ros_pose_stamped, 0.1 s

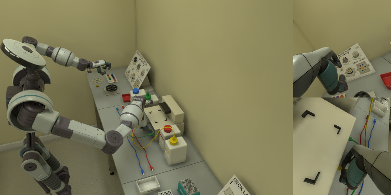R 732 23 47, 9 54 -84, -13 -83 -55, 0, tips 22 47 133, 28 67 136, 9 56 78. L 600 630 245, 53 15 -83, -81 -21 -55, 16, tips 24 -33 133, 26 -84 135, 9 -54 93. Base. Camera 250 -1488 1394, 27 78 -56, 95 -33 0
right_pose: {position: {x: 0.7324, y: 0.0233, z: 0.0471}, orientation: {x: -0.955, y: 0.074, z: -0.026, w: 0.285}}
right_gripper: {position: 0.0000}
right_thumb: {thumb_x: 0.0216, thumb_y: 0.0474, thumb_z: 0.1325}
right_index: {index_x: 0.0279, index_y: 0.0672, index_z: 0.1357}
right_middle: {middle_x: 0.0089, middle_y: 0.0559, middle_z: 0.0782}
left_pose: {position: {x: 0.5996, y: 0.6301, z: 0.2451}, orientation: {x: -0.757, y: 0.585, z: -0.173, w: 0.233}}
left_gripper: {position: 0.0162}
left_thumb: {thumb_x: 0.0244, thumb_y: -0.0326, thumb_z: 0.1332}
left_index: {index_x: 0.0259, index_y: -0.0840, index_z: 0.1354}
left_middle: {middle_x: 0.0089, middle_y: -0.0544, middle_z: 0.0929}
base: {forward: 0.0000, left: 0.0000, turn_left: 0.000}

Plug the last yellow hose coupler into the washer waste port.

right_pose: {position: {x: 0.7314, y: 0.0222, z: 0.0471}, orientation: {x: -0.956, y: 0.072, z: -0.023, w: 0.284}}
right_gripper: {position: 0.0006}
right_thumb: {thumb_x: 0.0273, thumb_y: 0.0652, thumb_z: 0.1223}
right_index: {index_x: 0.0313, index_y: 0.0482, index_z: 0.1237}
right_middle: {middle_x: 0.0089, middle_y: 0.0559, middle_z: 0.0781}
left_pose: {position: {x: 0.6014, y: 0.6304, z: 0.2434}, orientation: {x: -0.758, y: 0.585, z: -0.172, w: 0.232}}
left_gripper: {position: 0.0169}
left_thumb: {thumb_x: 0.0244, thumb_y: -0.0325, thumb_z: 0.1339}
left_index: {index_x: 0.0256, index_y: -0.0837, index_z: 0.1349}
left_middle: {middle_x: 0.0089, middle_y: -0.0544, middle_z: 0.0930}
base: {forward: 0.0001, left: 0.0000, turn_left: 0.000}
